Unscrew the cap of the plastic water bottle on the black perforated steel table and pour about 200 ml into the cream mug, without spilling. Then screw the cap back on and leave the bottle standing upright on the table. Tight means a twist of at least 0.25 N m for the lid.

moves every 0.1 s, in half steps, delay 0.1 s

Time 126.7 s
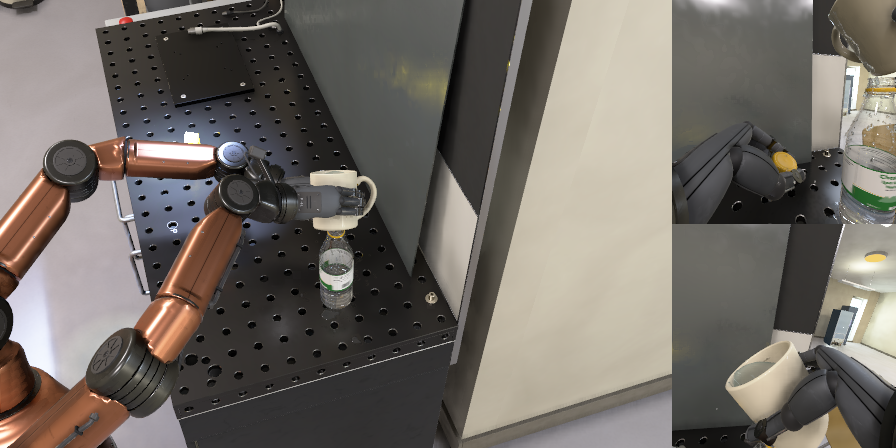C549 R499747480536571561593472478073t512489602i517577607m503573606r489575603e430734386 L494789505551556434414529458008t514478603i514453604m505461551r492463546e375760508

Lt499472488
R496496498497500501500
hold
R498494499498500499500
hold
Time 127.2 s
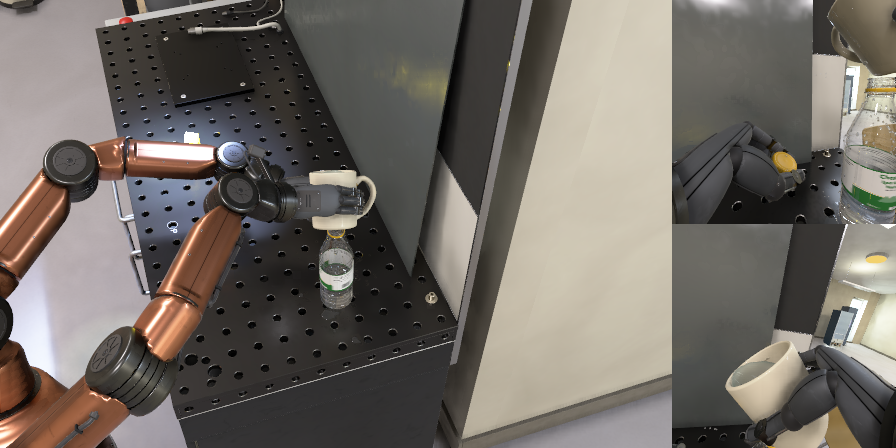C549 R499747480535572560593472478073t512489602i517577607m503573606r489575603e429734386 L493789505551556434414529458008t514478603i514453604m505461551r492463546e375760508

R498496499
hold
hold
hold
hold
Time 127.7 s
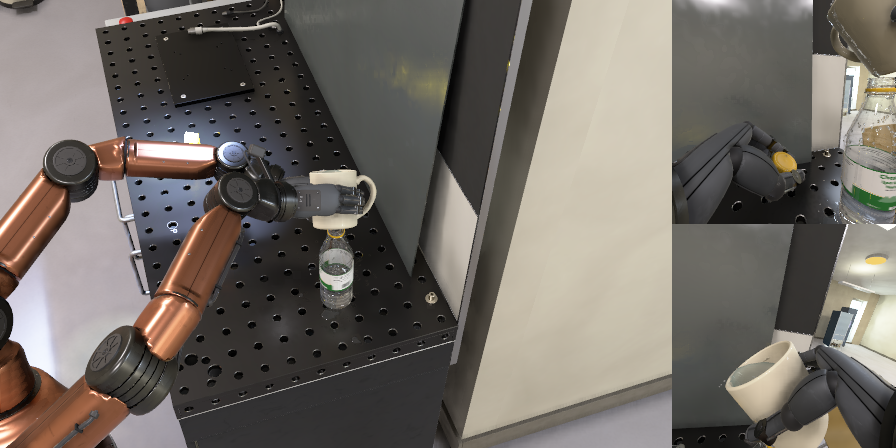C549 R499747480536572559593472478073t512489602i517577607m503573606r489575603e429735387 L494789505551556434414529458008t514478603i514453604m505461551r492463546e375760508

R498496495502500501500
R498496495504500500500
R499496493506500500500
R498496495506500500500
R498496495506500500500
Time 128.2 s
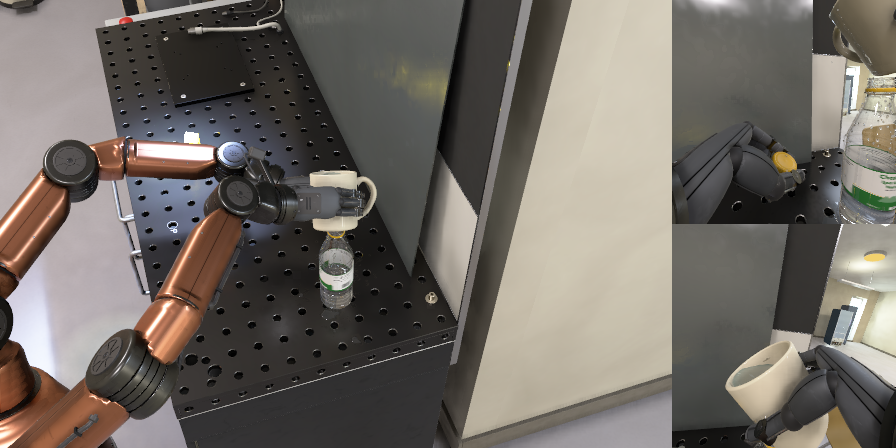C549 R499747479536570562593473477073t512489602i517577607m503573606r489575603e430734385 L494789505551556434414529458008t514478603i514453604m505461551r492463546e375760508

R500496496506500500500
R500496496
hold
hold
hold
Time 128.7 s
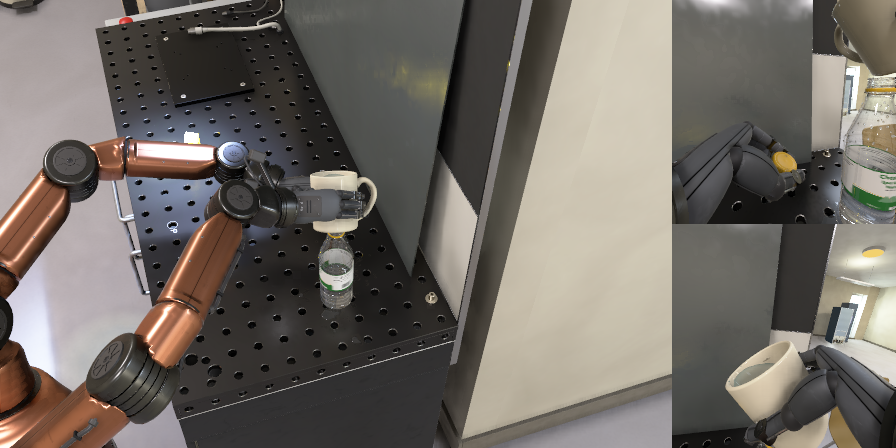C549 R499747479535568564593474476073t512489602i517577607m503573606r489575603e430734383 L494789505551556434414529458008t514478603i514453604m505461551r492463546e375760508

hold
hold
hold
hold
hold
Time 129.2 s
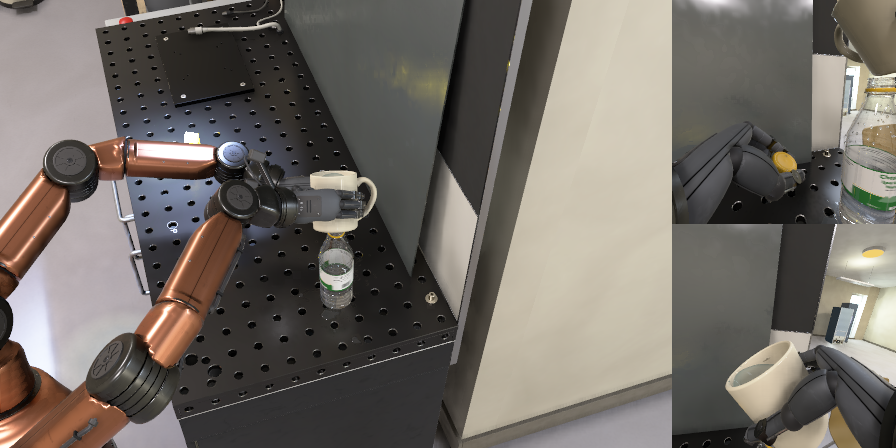C549 R499747479535568564593474476073t512489602i517577607m503573606r489575603e430734383 L494789505551556434414529458008t514478603i514453604m505461551r492463546e375760508

hold
hold
hold
hold
hold
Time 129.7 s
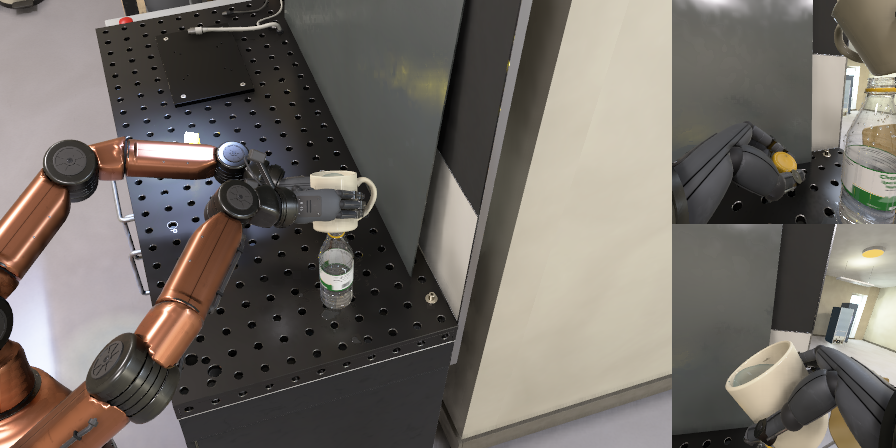C549 R499747479535568564593474476073t512489602i517577607m503573606r489575603e430734383 L494789505551556434414529458008t514478603i514453604m505461551r492463546e375760508

hold
Rt498517503i502489501r501495500
hold
hold
hold
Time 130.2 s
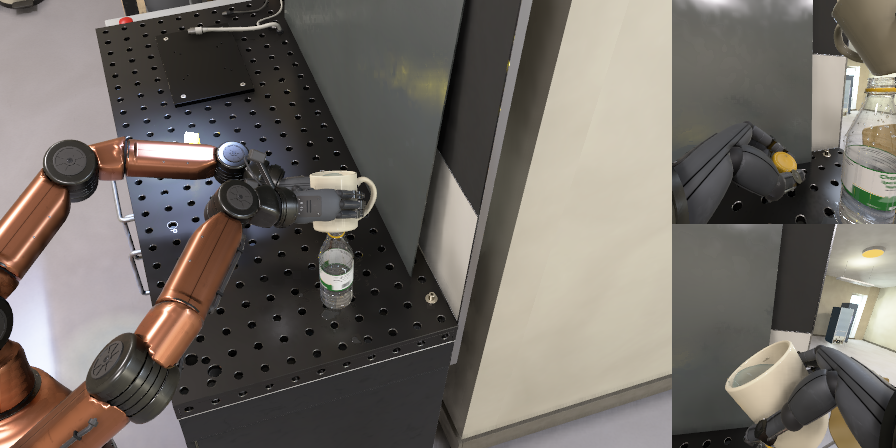C549 R499747479535568564593474476073t512489602i518577607m503573606r489575603e430734383 L494789505551556434414529458008t514478603i514453604m505461551r492463546e375760508

hold
hold
hold
Rt500517503
hold
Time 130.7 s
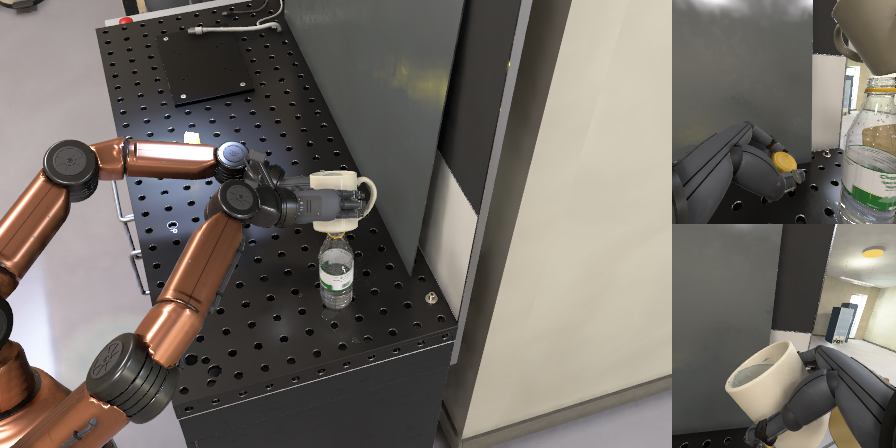C549 R499747479535568564593474476073t512489602i519577607m503573606r489575603e430734383 L494789505551556434414529458008t514478603i514453604m505461551r492463546e375760508

hold
hold
hold
hold
hold
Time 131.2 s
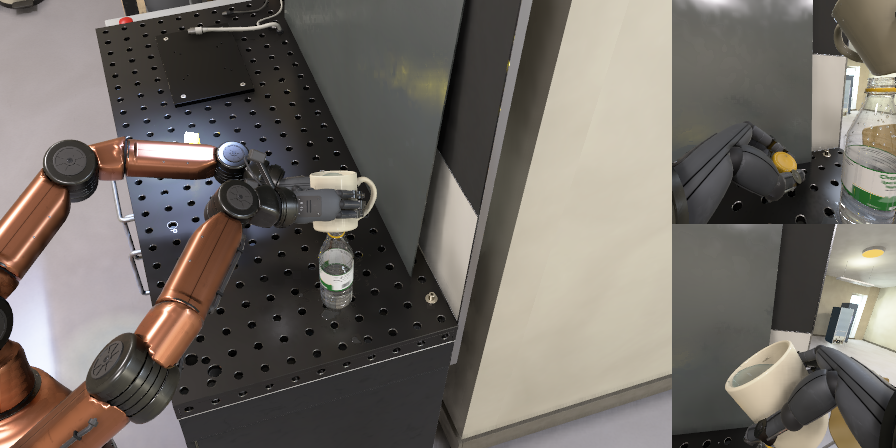C549 R499747479535568564593474476073t512489602i519577607m503573606r489575603e430734383 L494789505551556434414529458008t514478603i514453604m505461551r492463546e375760508

hold
hold
hold
hold
hold
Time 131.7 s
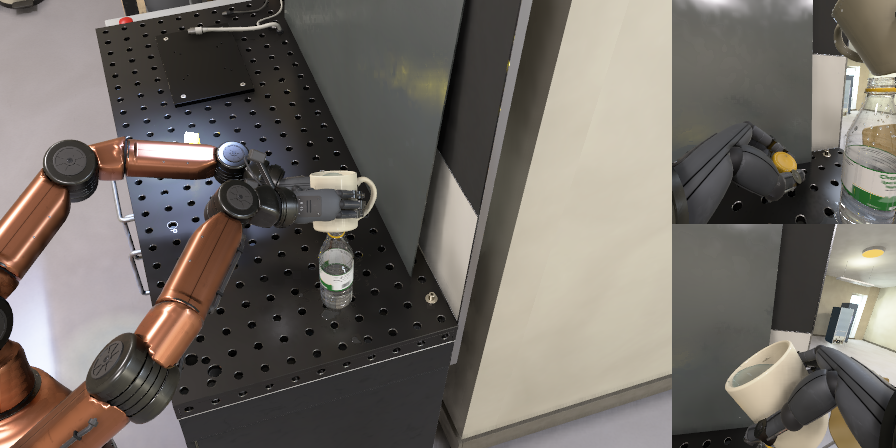C549 R499747479535568564593474476073t512489602i519577607m503573606r489575603e430734383 L494789505551556434414529458008t514478603i514453604m505461551r492463546e375760508

hold
hold
hold
Ri499489501
hold
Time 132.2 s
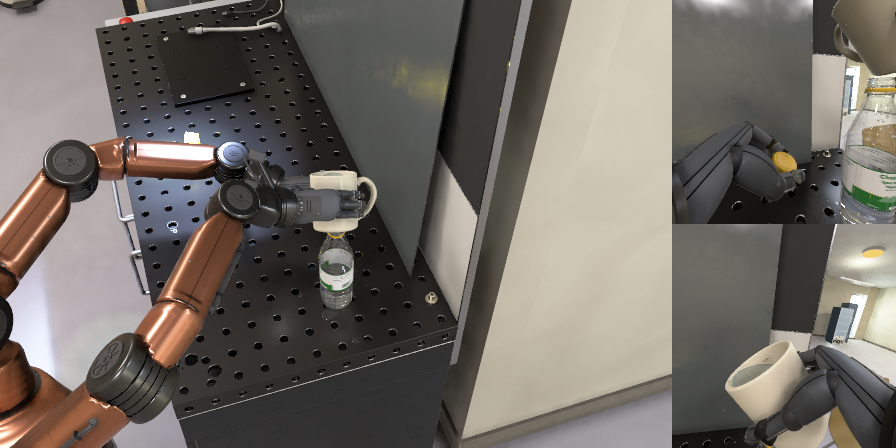C549 R499747479535568564593474476073t512489602i519577607m503573606r489575603e430734383 L494789505551556434414529458008t514478603i514453604m505461551r492463546e375760508

hold
hold
hold
hold
hold
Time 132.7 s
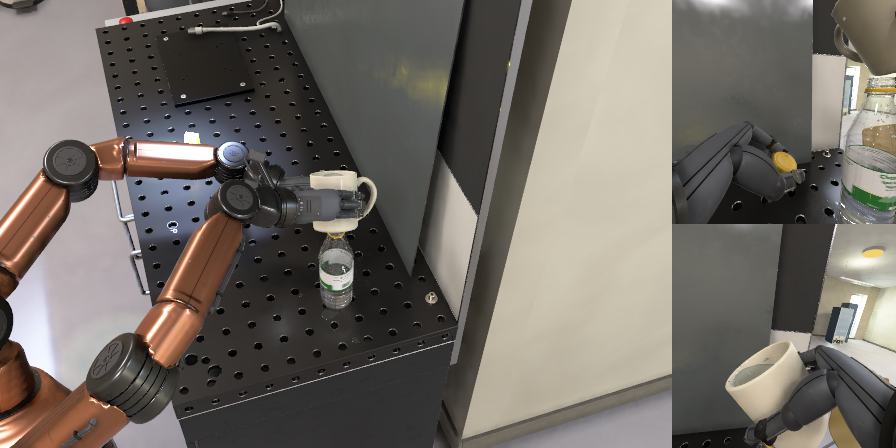C549 R499747479535568564593474476073t512489602i518577607m503573606r489575603e430734383 L494789505551556434414529458008t514478603i514453604m505461551r492463546e375760508

hold
hold
hold
hold
hold
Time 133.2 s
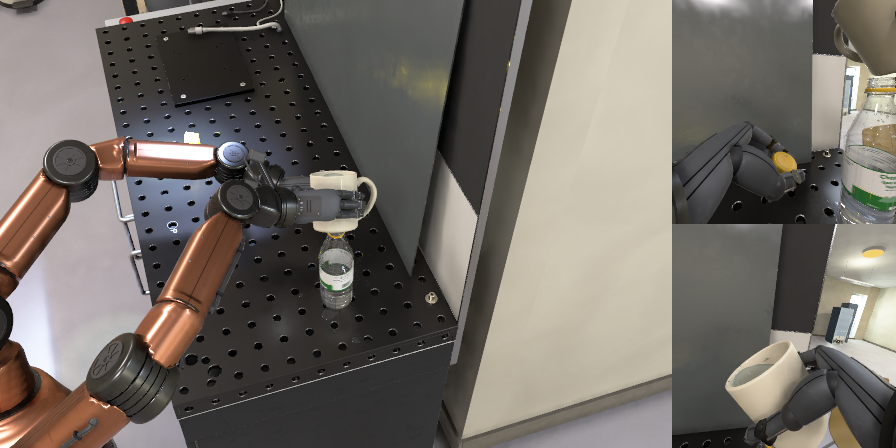C549 R499747479535568564593474476073t512489602i518577607m503573606r489575603e430734383 L494789505551556434414529458008t514478603i514453604m505461551r492463546e375760508

hold
hold
hold
hold
hold
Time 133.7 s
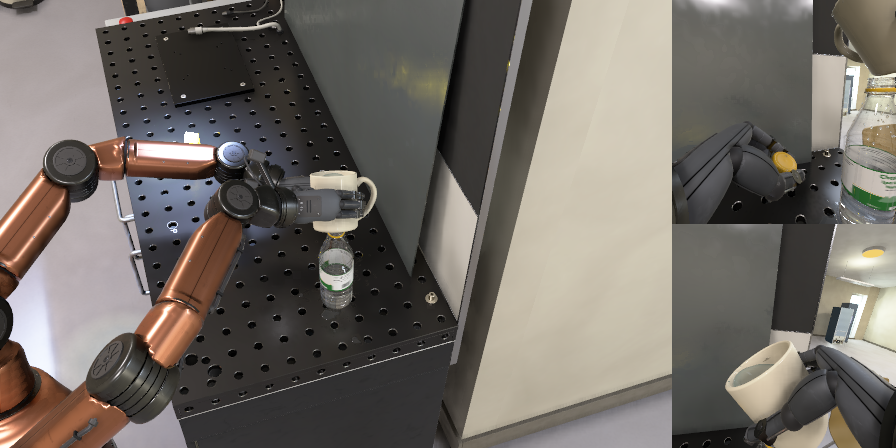C549 R499747479535568564593474476073t512489602i518577607m503573606r489575603e430734383 L494789505551556434414529458008t514478603i514453604m505461551r492463546e375760508

hold
hold
hold
hold
hold
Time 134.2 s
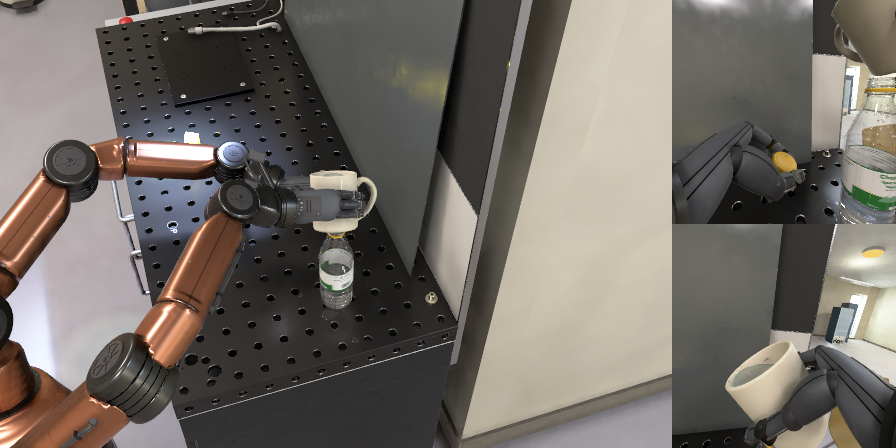C549 R499747479535568564593474476073t512489602i518577607m503573606r489575603e430734383 L494789505551556434414529458008t514478603i514453604m505461551r492463546e375760508

hold
hold
hold
R499496497502500501500 L493494506498498499500
R498496495504500502500 L488486514496496500500
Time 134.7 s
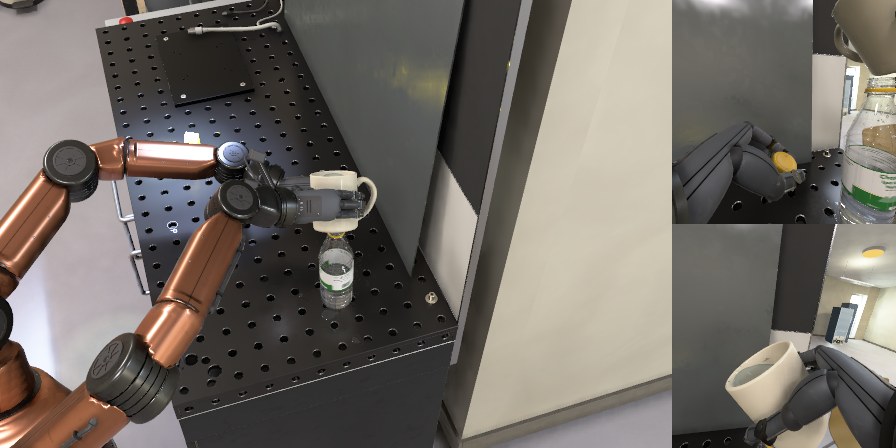C549 R499747479535568564594474476073t512489602i518577607m503573606r489575603e430734383 L493789505551556434414529458008t514478603i514453604m505461551r492463546e375760508

R499494493508500501500 L478476526493494501500
R499494491513500501500 L471468538491492501500
R498496488515500500500 L461458553489490500500
R499496487519500501500 L453450561487486501500
R500496485523500503500 L449446565484484502500
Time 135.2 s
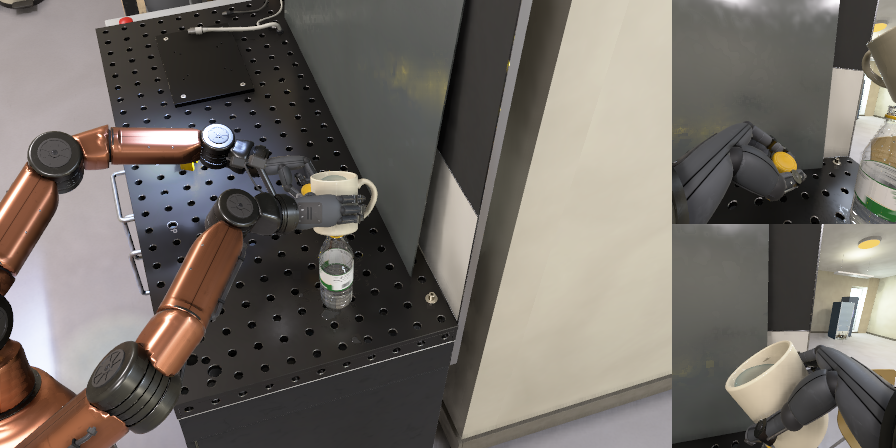C549 R499747477535561571594477474073t512489602i518577607m503573606r489575603e431733379 L486781515556551434417525449008t514478603i514453604m505461551r492463546e369756510

R501496481524500504500 L448444567482486501500
R501498483525500502500e515504465 L447446565483486499500
R501498483525500502500 L443444563485486500500
R501498483525500502500 L440442555487486501500t499472488i504520490
R501496483525500502500 L436440549487486501500
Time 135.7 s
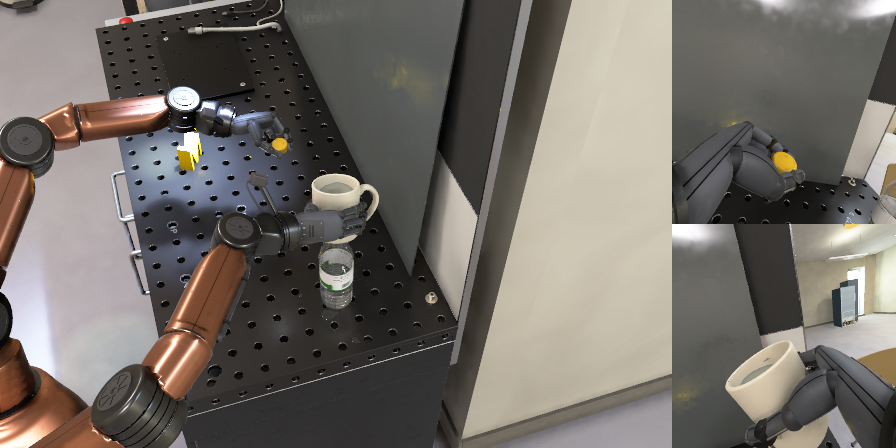C549 R500747473533544583594487469073t512489602i517577607m503573606r489575603e435733370 L472766533564541436425515435008t513478603i514453604m505461551r492463546e358747510

R500498485525498502500 L431438536487488501500e447464491
R500500485523500501500 L428436528487490499500
R494502489521500502500 L425434523489490500500
R486498492519498501500 L425434523489490500500
R474498496516498502500 L425436519489492500500
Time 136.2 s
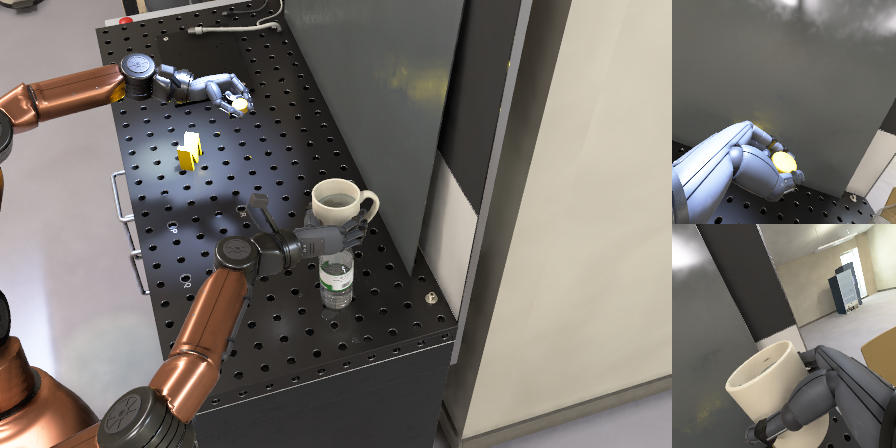C549 R499747470532525591595495468073t512489602i517577607m503573606r489575603e438735363 L453749542571534439433507426008t512478603i514454604m505461551r492463546e343736506

R462496502513498501500 L430440518491492501500
R449496507508496501500 L438448518491492501500i503519491
R441496512 L451458514493494501500
R437502521500496500500 L466470510496496500500
R438508530500492500500e500502515 L478480506
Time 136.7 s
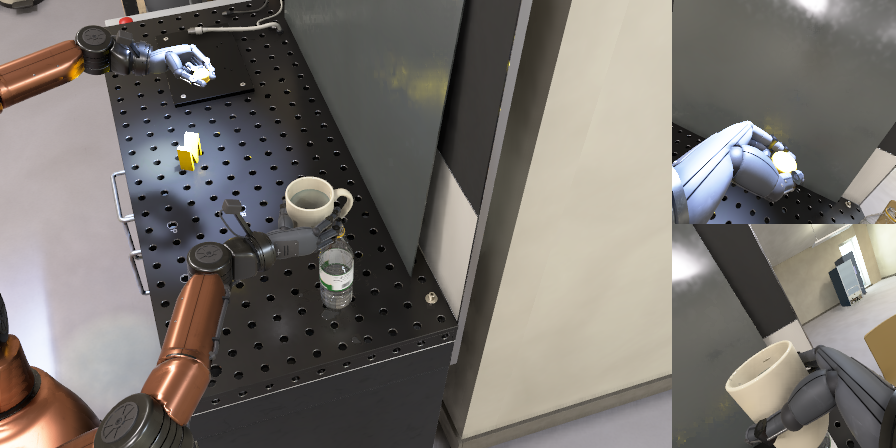C549 R487746472530518594595499470073t512489602i517577607m503573606r489575603e437735361 L437735546575530442439500421008t512478603i515454604m505461551r492463546e334726499

R444516535500492500500 L488492502498500499500
R450524542500492500500
R455532551500490500500 Lt502472488i502518491
R462538556500490500500 L500498500
R467542558500490500500
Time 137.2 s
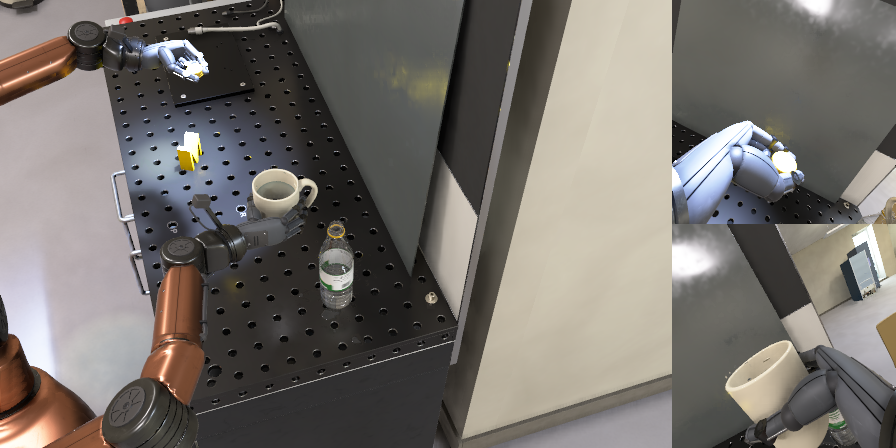C549 R473753483522518596598499478073t512489602i517577607m503573606r489575603e438737368 L435733547576529442439500421008t512478603i515454604m505461551r492463546e333725498

R468544560500490500500
R471546559500490500500
R474548558500490500500e503546551
R478550558500492500500
R481556557500492500500 Lt503472488
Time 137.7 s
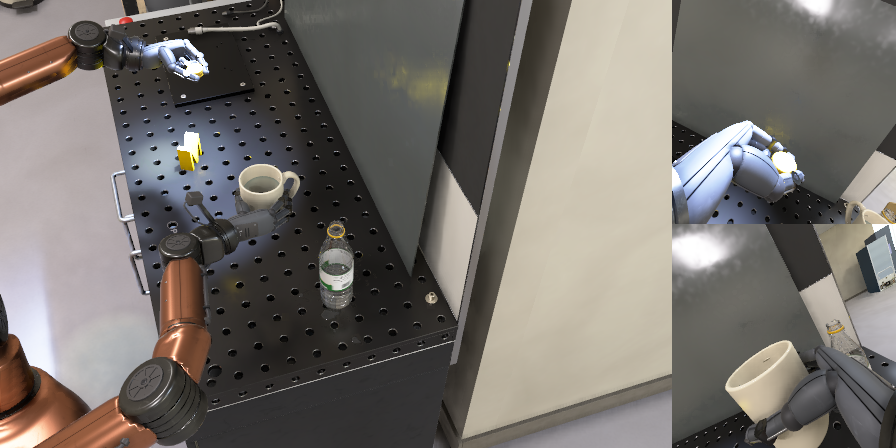C549 R465767500513518598599499487073t512489603i517577607m503573606r489575603e439747382 L435733547576529442439500421008t512478603i514454604m505461551r492463546e333725498

R485556557500492500500
R490558554500492500500
R493558553500494500500
R494558552500494500500
R493554547500494500500
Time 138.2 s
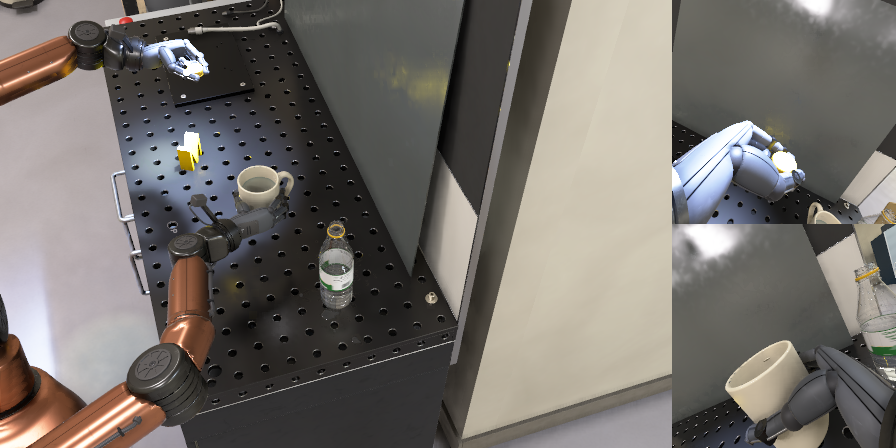C549 R462783516506518598600499494073t512489603i517577607m503573606r489575603e436760396 L435733547576529442439500421008t513478603i514454604m505461551r492463546e333725498

R496550542500494500500
R498544536500496500500
R498540530500496500500
R499534523
R499526517500498500500
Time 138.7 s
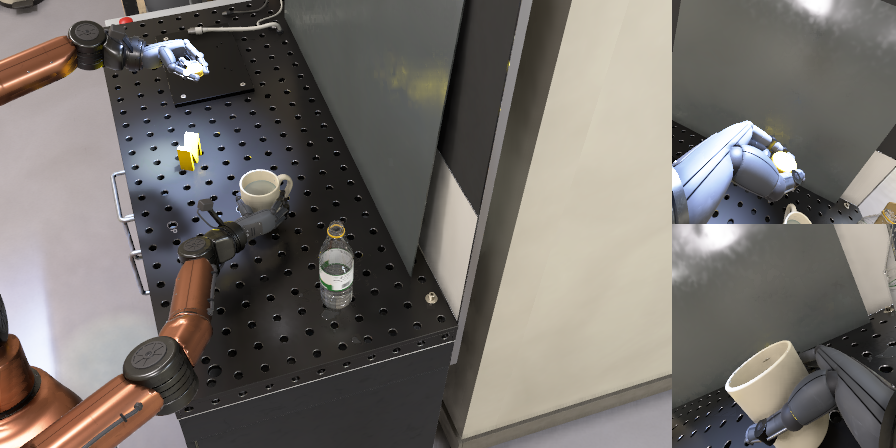C549 R461797527502518598600499499073t512489603i517577607m503573606r489575603e430772407 L435733547576529442439500421008t513478603i514454604m505461551r492463546e333725498

R501520509500498500500
R500516504
R499510502
R498506499
R501504498
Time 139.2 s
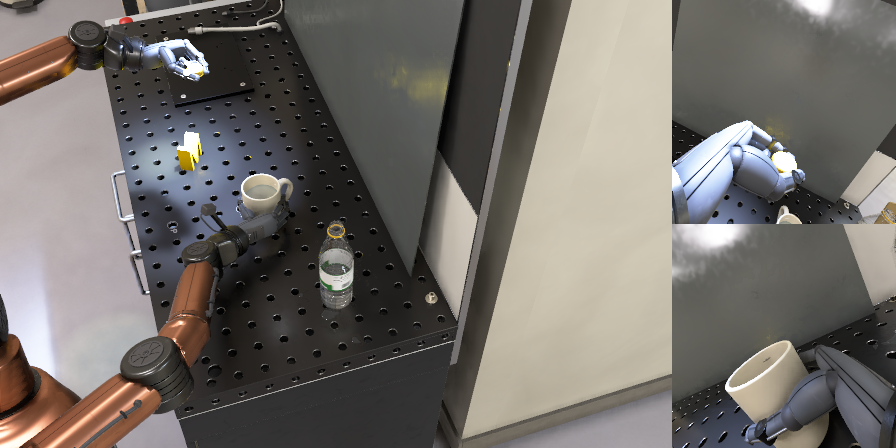C549 R461802529500518598600499500073t512489603i517577607m503573606r489575603e427777410 L435733547576529442439500421008t513478603i514454604m505461551r492463546e333725498

R501502498
R498500499
R498498499
R501498498
R501498498
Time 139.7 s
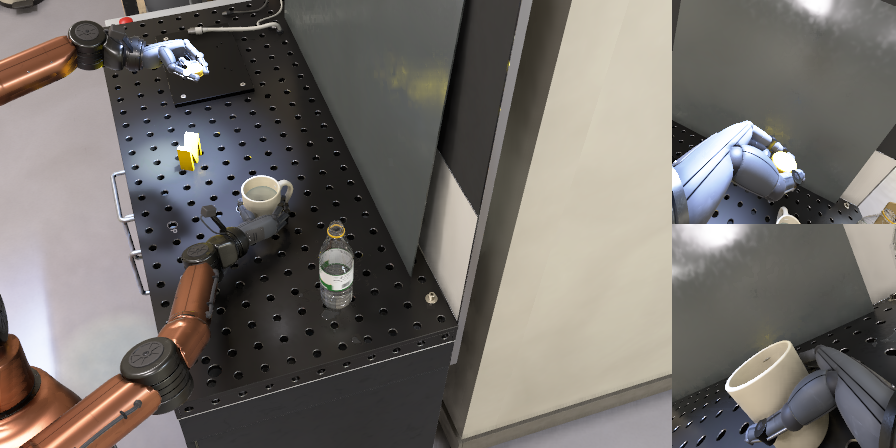C549 R461803529501518598600499500073t512489603i517577607m503573606r489575603e427778410 L435733547576529442439500421008t513478603i514454604m505461551r492463546e333725498

hold
hold
hold
R498500499
hold
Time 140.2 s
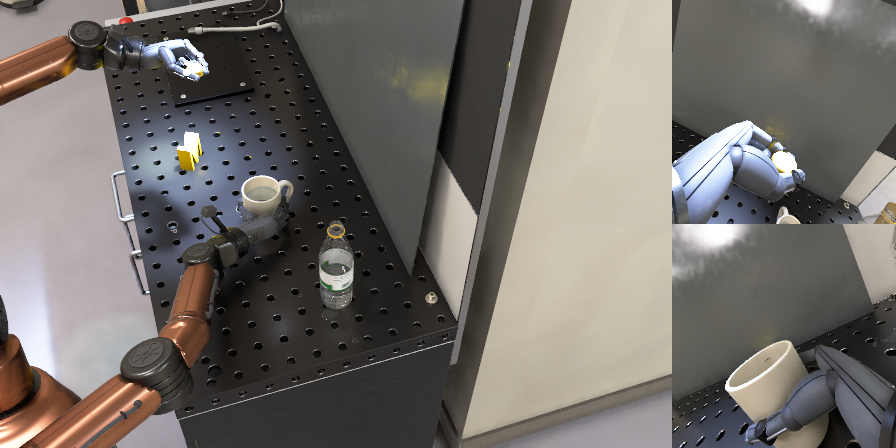C549 R461803529501518598600499500073t512489603i517577607m503573606r489575603e427778410 L435733547576529442439500421008t513478603i514454604m505461551r492463546e333725498

hold
R500500500t503513503i500492501m501488498r500496500
Rt500504502i500497501m500496500r500499500
Rt499499499i500501500m500501500r500501500
R498500499t499498499i500502500m500503500r500503500
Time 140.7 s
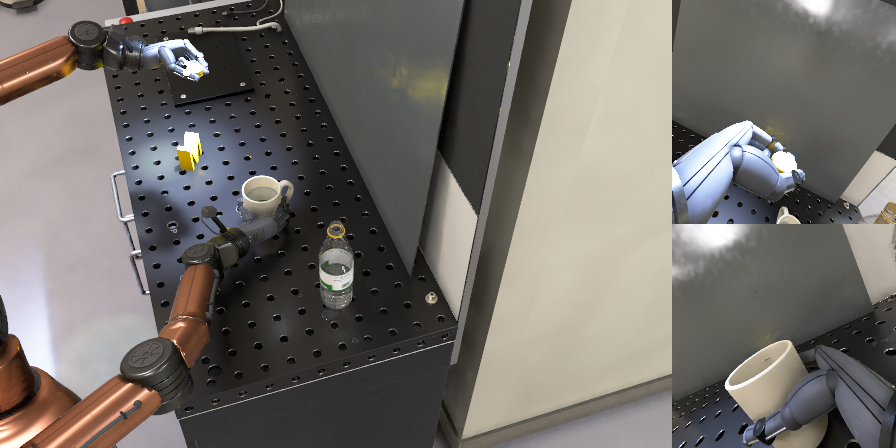C549 R461803529501518598600499500079t513485602i518580607m503574607r489575603e427778410 L435733547576529442439500421008t513478603i514454604m505461551r492463546e333725498

Rt499499499i500503500m500505500r500505500
Rt501489493i500516492m500528491r500526492
Rt500482484i500528481m500533485r500533485
Rt499484483i500526482m500525487r500526486
Rt500493492i500516488m500512491
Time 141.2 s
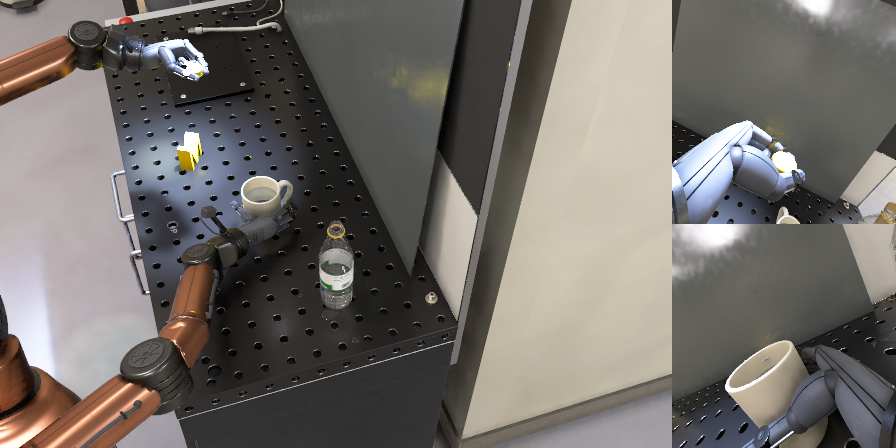C549 R461803529501518598600499500081t512471592i518601596m503603597r489603594e427778410 L435733547576529442439500421008t513478603i514454604m505461551r492463546e333725498

Rt501498499i500505497m500505496r500504496
Rt503500501
hold
hold
hold
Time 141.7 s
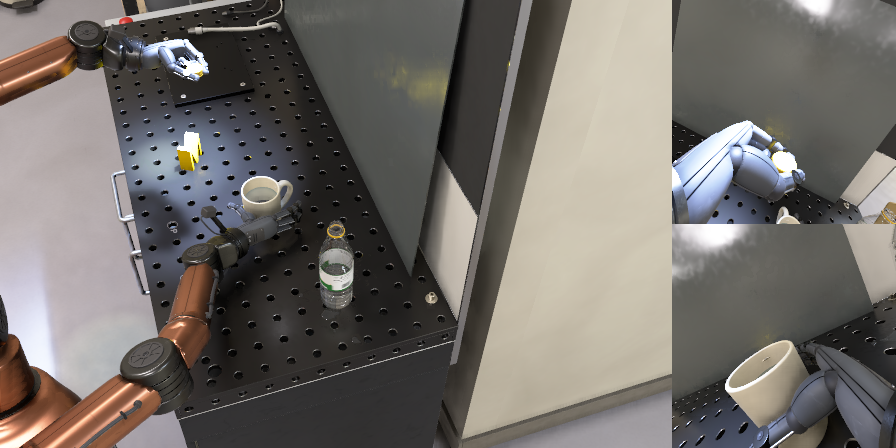C549 R461803529501518598600499500081t513469589i518611589m503610591r489611588e427778410 L435733547576529442439500421008t513478603i514454604m505461551r492463546e333725498

hold
hold
R501498498
R500498496
R500498494
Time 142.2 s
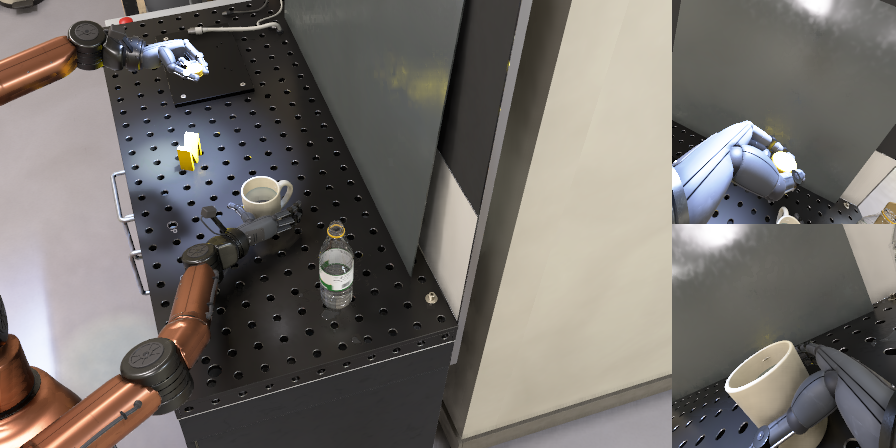C549 R461803529501518598600499500081t513469589i518611589m503610591r489611588e427778410 L435733547576529442439500421008t513478603i514454604m505461551r492463546e333725498

R500500494
R499500493
R498498490
R500498485
R500498474e524498473
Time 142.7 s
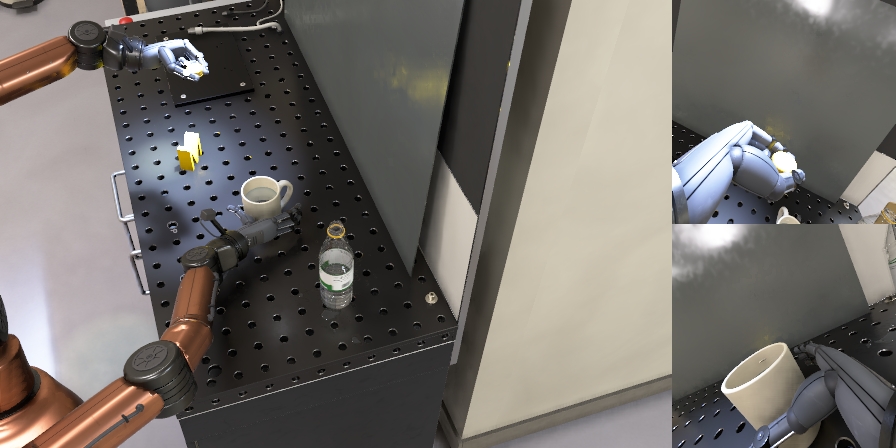C549 R461803527501518598600499500081t513469589i518611589m503610591r489611588e429777408 L435733547576529442439500421008t513478603i514454604m505461551r492463546e333725498

R498496462
R499492450
R498492443
R500492444
R500490448 L500500500500498500500
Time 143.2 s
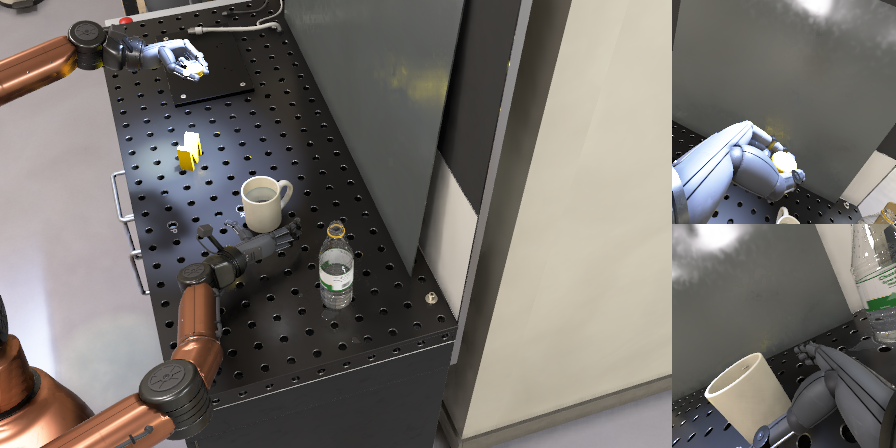C549 R460802514501518598600499499081t513469589i518611589m503610591r489611588e437775398 L435733547576529442439500421008t513478603i514454604m505461551r492463546e333725498

R498492462
R499494476
R500498489 Lt503472488i503517492
hold
hold
